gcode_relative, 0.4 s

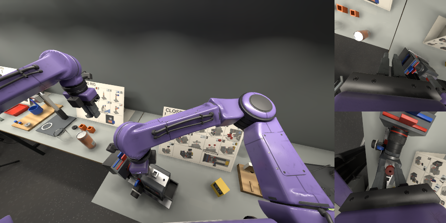R 281 71 1088, 0 -1 -100, 100 -2 0, 25. L 479 300 1186, 0 0 -100, -18 -98 0, 12. Base. Camera 131 -4 1537, 70 -3 -71, -4 -100 0

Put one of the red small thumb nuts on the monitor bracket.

T1 G91 G1 X0.0 Y-0.5 Z-7.5 A0.0 B0.0 C0.0 S0.0
